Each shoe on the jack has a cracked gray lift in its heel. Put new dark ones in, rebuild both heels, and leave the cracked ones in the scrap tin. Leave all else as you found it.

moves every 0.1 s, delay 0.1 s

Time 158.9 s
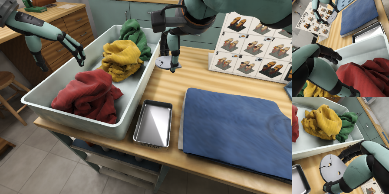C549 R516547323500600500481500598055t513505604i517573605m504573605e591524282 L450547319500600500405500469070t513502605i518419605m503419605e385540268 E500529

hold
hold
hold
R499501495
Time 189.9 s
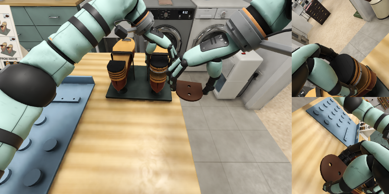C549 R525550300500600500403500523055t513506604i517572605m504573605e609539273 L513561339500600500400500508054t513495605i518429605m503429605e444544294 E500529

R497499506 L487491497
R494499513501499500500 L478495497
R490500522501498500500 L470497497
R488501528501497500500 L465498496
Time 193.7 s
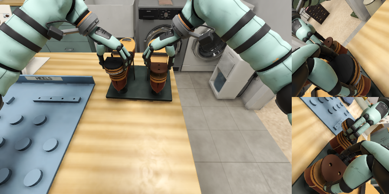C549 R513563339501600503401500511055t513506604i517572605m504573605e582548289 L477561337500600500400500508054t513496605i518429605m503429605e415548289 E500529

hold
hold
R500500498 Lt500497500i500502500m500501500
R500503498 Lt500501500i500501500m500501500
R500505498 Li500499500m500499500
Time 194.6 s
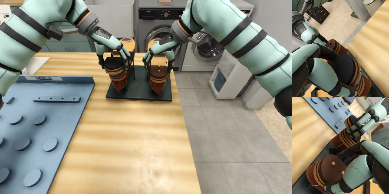C549 R513566339501600503401500511055t513506604i517572605m504573605e583550289 L477561337500600500400500508058t512498605i518427605m503427605e415548289 E500529

Lt500502500
hold
hold
Rt501505500i500496500 Lt500497500i500503500m500503500
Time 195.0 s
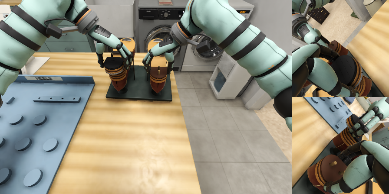C549 R513567339501600503401500511055t513506604i517572605m504573605e583551289 L477560337500600500400500508067t512501604i518421605m503421605e415548289 E500529

Rt500502500i500499500m500499500 L500498499t500495500i500505500m500505500
Rt500499500i500501500m500501500 Lm500505500
Rt500499500i500502500m500502500 Lt500495500i500505500m500505500
Rt500498500i500502500m500503500 Lt500495500
R500499499t500497500i500503500m500503500 Lm500501500
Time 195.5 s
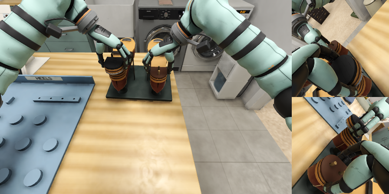C549 R513567339501600503401500511057t513504604i517573605m504574605e583551289 L477560337500600500400500508057t512496604i518426605m503427605e415548289 E500529

Rt500494500i500506500m500506500 Lt500495500i500502500m500501500
Rt500494500i500506500 Lt501494500i500504500m500502500
Rm500504500
Lm500503500
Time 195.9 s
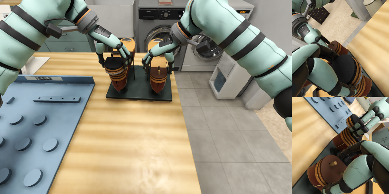C549 R513567339501600503401500511067t513499604i517579606m504579605e583551289 L477560337500600500400500508055t512495604i518428605m503428605e415548289 E500529

R501497499 Lt500494500
R500493499
R500488498
R500480498 L500496498
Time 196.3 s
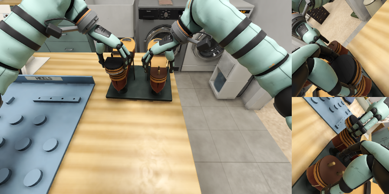C549 R513566339501600504401500511071t513497604i517580605m504581605e583550289 L477560337500600500400500508054t513495604i518428605m503428605e415548289 E500529

R500473499 L500493498
R500470498500502500500 L500491499
R502470498500504501500 L501492499
R507473498500505501500 L505494499
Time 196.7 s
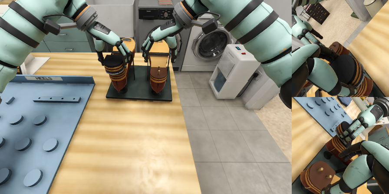C549 R513554339501600503401500513071t513497604i517580605m504581605e581543290 L477558337500600500400500508054t513495604i518428605m503428605e415546289 E500529

R513479498499506500500 L511497499
R521488498499505500500 L520498500
R527494497500505500500 L528498501
R536497497499506500500 L534498501
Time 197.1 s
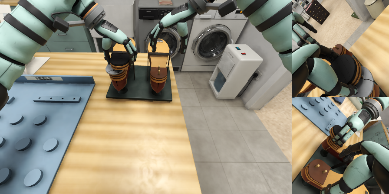C549 R520547339500600502402500521071t513497604i517580605m504581605e585538288 L484557337500600500400500508054t513495604i518428605m503428605e419545291 E500529

R543498496499506500500 L535498501
R546499496499507500500 L535498501
R546499496499507500500 L534498500
R540498496499507500500 L532498500
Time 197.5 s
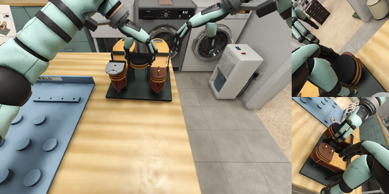C549 R539547337500600501405499531071t513497604i517580605m504581605e597539282 L499557338500600499400500508054t513495604i518428605m503428605e431543293 E500529

R532498496499505500500 L530499501
R522499498499503500500 L524501501
R512498499500502500500 L516503500
R504498498 L507506499
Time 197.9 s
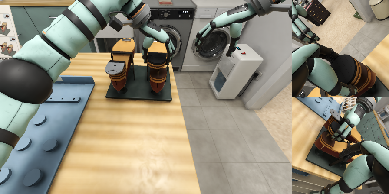C549 R551547336499600500407499538071t513497604i517580605m504581605e606539276 L511558339500600499400500508054t513495604i518428605m503428605e443542294 E500529

R500498498 L501507498
L499504498
hold
hold
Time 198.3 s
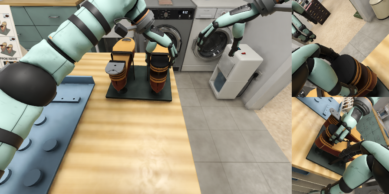C549 R552547336499600500408499538071t513497604i517580605m504581605e607539275 L513561339500600500400500508054t513495604i518428605m503428605e444544294 E500529

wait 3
R498498499 L497498499
hold
hold
L499498498
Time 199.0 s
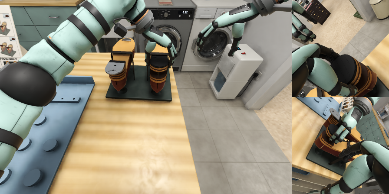C549 R552547336499600500408499538071t513497604i517580605m504581605e607539275 L513561339500600500400500508054t513495604i518428605m503428605e444544294 E500529

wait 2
L499500498500501500500
L500503498500502500500
L500503498
L499501498
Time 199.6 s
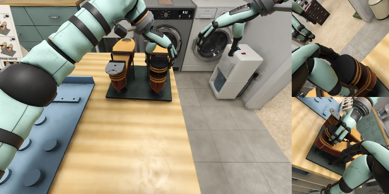C549 R552547336499600500408499538071t513497604i517580605m504581605e607539275 L513562339500600500400500509054t513495604i518428605m503428605e444544294 E500529

L498500498
L498500499
L499500499
hold
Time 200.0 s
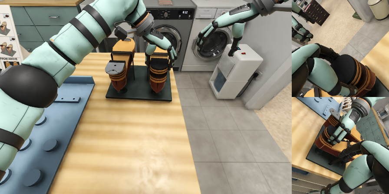C549 R552547336499600500408499538071t513497604i517580605m504581605e607539275 L513563339500600500400500510054t513495604i518428605m503428605e444545294 E500529

hold
hold
L498500498
L498502498
L499504498
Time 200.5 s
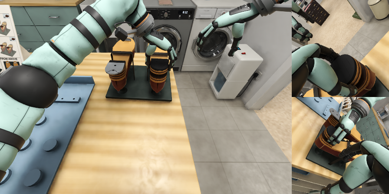C549 R552547336499600500408499538071t513497604i517580605m504581605e607539275 L513563339500600500400500510054t513495604i518428605m503428605e444545294 E500529

L499504499
L499504499
L499503498t499494500i500504500
hold
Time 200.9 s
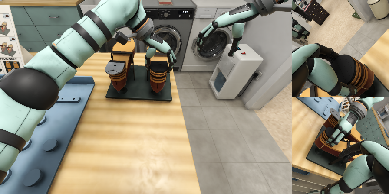C549 R552547336499600500408499538071t513497604i517580605m504581605e607539275 L513566339500600500400500510054t513495604i518428605m503428605e443547294 E500529

hold
hold
L499499498t500497500i500502500m500501500
Lt501500500i499500500m500501500
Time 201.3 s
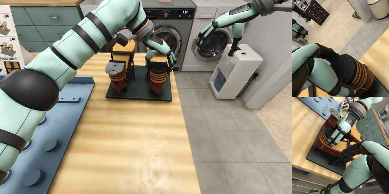C549 R552547336499600500408499538071t513497604i517580605m504581605e607539275 L513566339500600500400500510054t512495604i518428605m503428605e443547294 E500529

Lt500501500i500499500m500499500
Lt500502500i500498500m500498500
Lt500502500i500497500m500497500
Lt500503500i500497500m500497500
Lt500504500i500495500m500495500
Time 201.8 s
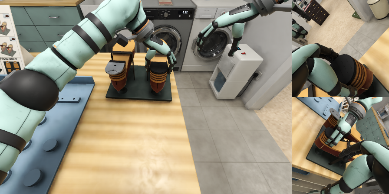C549 R552547336499600500408499538071t513497604i517580605m504581605e607539275 L513567339500600500400500510059t512497604i518425605m503426605e443547294 E500529

hold
Lt501502500
hold
L499496499
L498492499500499500500
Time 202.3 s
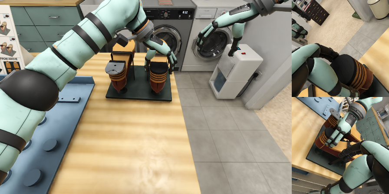C549 R552547336499600500408499538071t513497604i517580605m504581605e607539275 L513567339500600500400500510066t512500604i518421605m503422605e443547294 E500529

L498490498
L499489498
L499491499501499500500
hold
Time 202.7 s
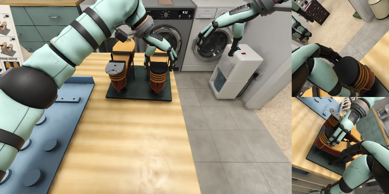C549 R552547336499600500408499538071t513497604i517580605m504581605e607539275 L513563339500600500400500509066t513501604i518421605m503421605e444545294 E500529

L499498498
hold
hold
Lt500494500i500505500m500505500
Lt500488500i500511500m500511500
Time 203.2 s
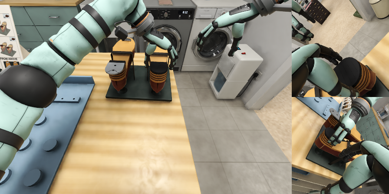C549 R552547336499600500408499538071t513497604i517580605m504581605e607539275 L513562339500600500400500508066t513500604i518421605m503422605e443545294 E500529

Lt500496500i500502500m500501499
Lt500490500i500506500m500503499
Lt501483499i500509500m500504499
Lt501480498i500512499m500507499
hold
Lt501480498i499514499m500507500
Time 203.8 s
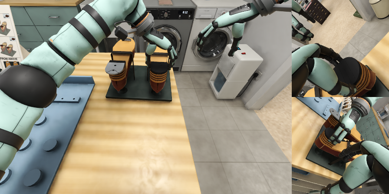C549 R552547336499600500408499538071t513497604i517580605m504581605e607539275 L513562339500600500400500508052t513493605i518428605m503427605e443545294 E500529

hold
L499499498
L499500499
L499501499
hold
L499501499
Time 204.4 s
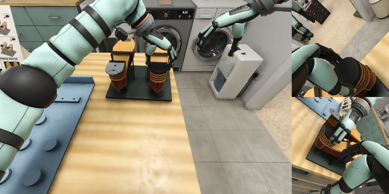C549 R552547336499600501408499538071t513497604i517580605m504581605e607539275 L513563339500600500400500508052t513493605i517428605m503428605e443545294 E500529

hold
L499501498
L499500498
L499499499
L499498499
L499497498
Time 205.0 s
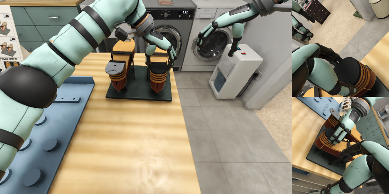C549 R552547336499600500408499538071t513497604i517580605m504581605e607539275 L513563339500600500400500508052t513493605i517428605m503428605e443545294 E500529

L499496498
hold
L499497498500500499500
hold
